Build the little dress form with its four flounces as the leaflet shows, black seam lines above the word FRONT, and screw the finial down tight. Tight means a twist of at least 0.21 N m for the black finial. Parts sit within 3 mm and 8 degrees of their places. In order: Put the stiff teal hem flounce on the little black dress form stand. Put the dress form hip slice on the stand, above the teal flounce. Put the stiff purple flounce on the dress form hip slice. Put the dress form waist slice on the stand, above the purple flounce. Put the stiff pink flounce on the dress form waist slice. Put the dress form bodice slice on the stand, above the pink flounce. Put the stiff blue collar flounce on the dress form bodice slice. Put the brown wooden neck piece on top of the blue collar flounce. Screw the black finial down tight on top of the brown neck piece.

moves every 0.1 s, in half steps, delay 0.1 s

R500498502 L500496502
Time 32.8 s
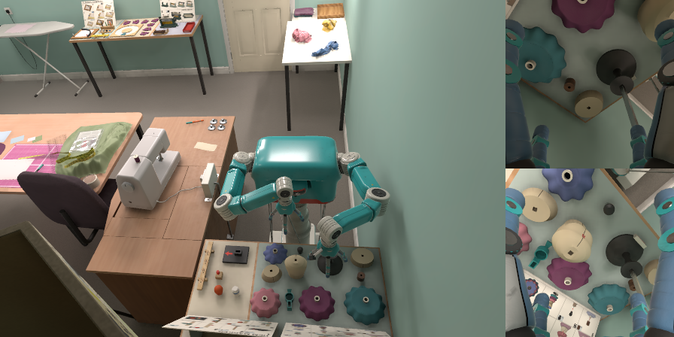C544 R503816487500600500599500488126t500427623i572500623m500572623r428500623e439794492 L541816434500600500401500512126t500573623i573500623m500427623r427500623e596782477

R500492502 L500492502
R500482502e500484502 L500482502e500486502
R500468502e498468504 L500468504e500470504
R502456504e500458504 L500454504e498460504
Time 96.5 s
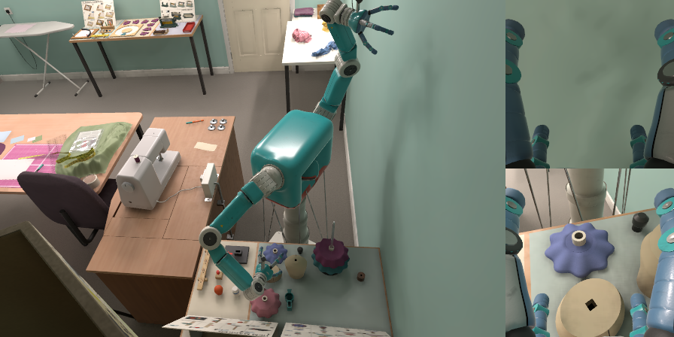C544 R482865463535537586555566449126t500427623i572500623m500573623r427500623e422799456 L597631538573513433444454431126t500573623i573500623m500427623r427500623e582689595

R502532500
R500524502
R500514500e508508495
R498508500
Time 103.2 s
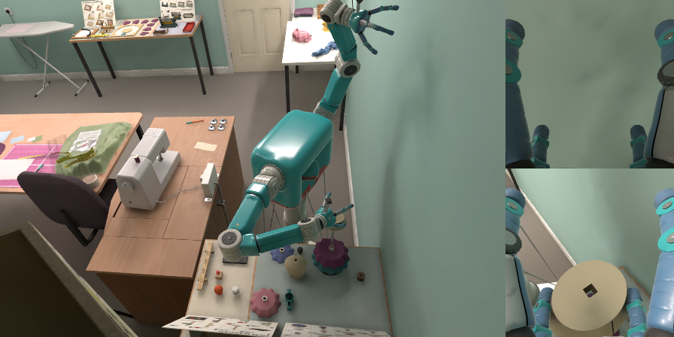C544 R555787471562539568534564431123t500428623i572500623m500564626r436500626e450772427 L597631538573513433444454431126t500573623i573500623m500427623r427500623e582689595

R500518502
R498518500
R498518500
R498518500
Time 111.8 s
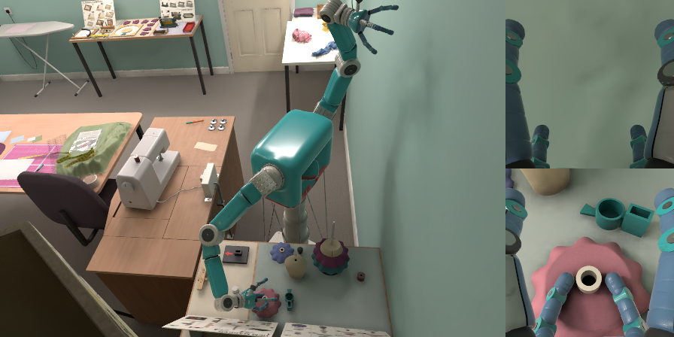C544 R474875424580550533495561421090t500427623i572500623m500531623r469500623e421808466 L597631539573513433444454431126t500573623i573500623m500427623r427500623e582688595

Rm500502500r498500500
Rm500504500r496500500
Rm500493501r507500501
Rm500494502r506500502
hold
Rm501499501r501499501
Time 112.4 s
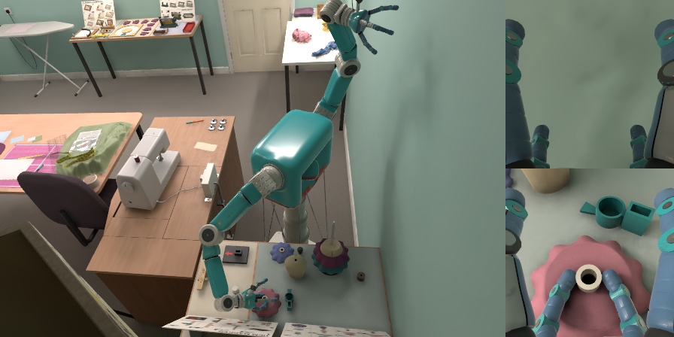C544 R474875424579551533494561421084t500427623i572500623m500525624r475500624e421808466 L597631538573513433444454431126t500573623i573500623m500427623r427500623e582688595

Rm502501501r499498501
Rm500497500r503500500
Rm500496500r504500500
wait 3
Rm500493500r507500500
Rm500492499r508500499
hold
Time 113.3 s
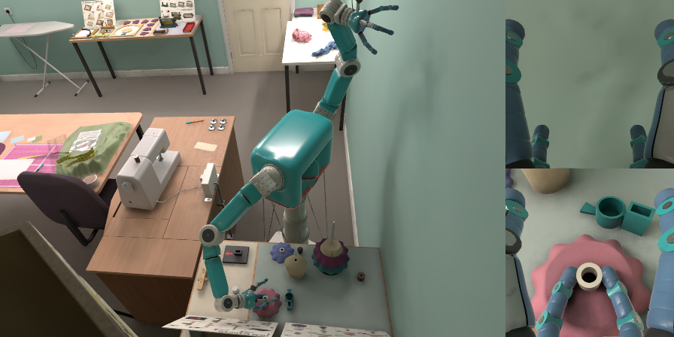C544 R474875424580550534494561421082t500427623i572500623m500523626r477500626e421809466 L597631538573513433444454431126t500573623i573500623m500427623r427500623e582688595

hold
hold
hold
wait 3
R500484500
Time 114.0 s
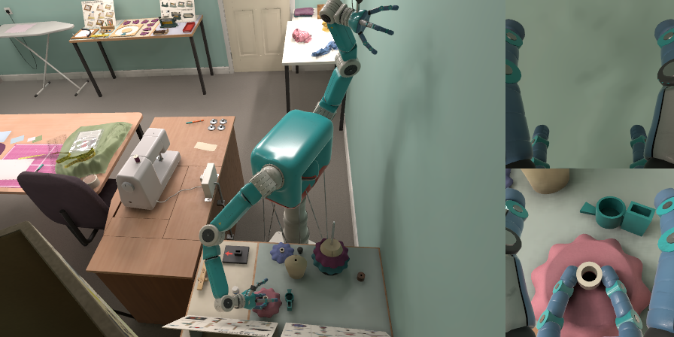C544 R474875424580550534494561421082t500427623i572500623m500522626r477500626e421809466 L597631538573513433444454431126t500573623i573500623m500427623r427500623e582688595

R500470500e488480495
R500450500e478462500
R500438502
R500436500
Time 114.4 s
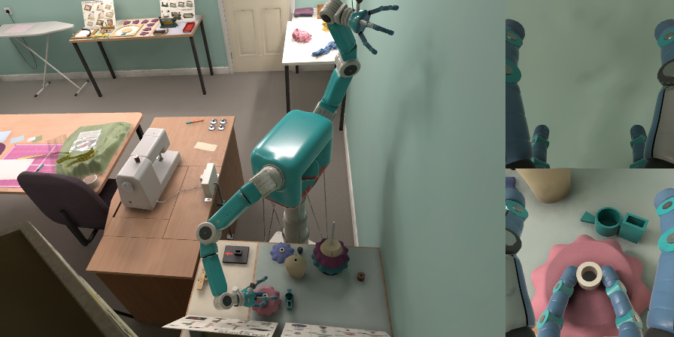C544 R474868424579551534494561421082t500427623i572500623m500522626r477500626e418804466 L597631538573513433444454431126t500573623i573500623m500427623r427500623e582689595

R500444500
R500460500
R500476500
R500488500
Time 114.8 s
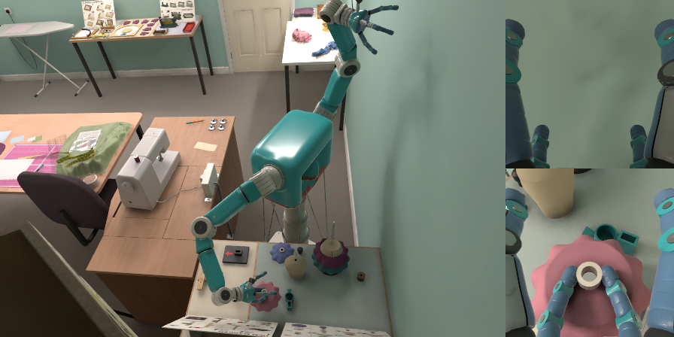C544 R474859424579551533494561421082t500427623i572500623m500522626r477500626e414797467 L597631538573513433444454431126t500573623i573500623m500427623r427500623e582689595

hold
hold
R518472501502492498500
R538444501500482500500
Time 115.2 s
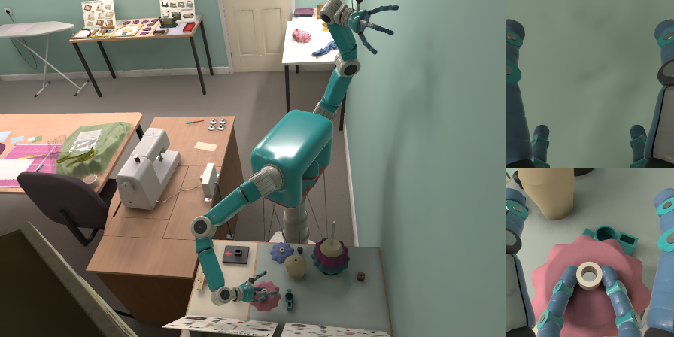C544 R474858424580551533494561421082t500427623i572500623m500522626r477500626e414796468 L597631538573513433444454431126t500573623i573500623m500427623r427500623e582689595

R556422500500476500500
R564412501500472500500e515454453
R568408501500470500500
R568408501500470500500
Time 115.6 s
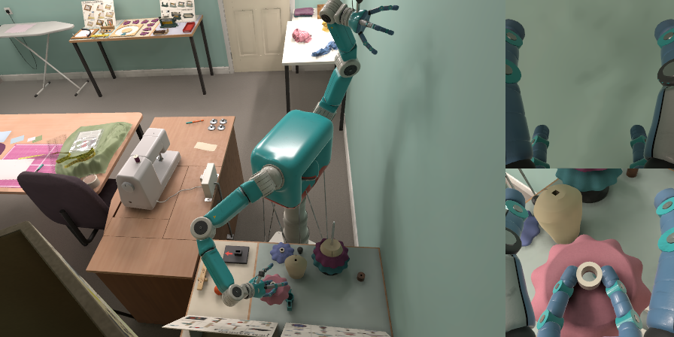C544 R486841425572550548510561422081t500427623i572500623m500522626r477500626e416789460 L597631538573513433444454431126t500573623i573500623m500427623r427500623e582689595

R568408503500472500500
R569408505500472500500
R567408511500470500500e542454447
R565410517500470500500e548468448
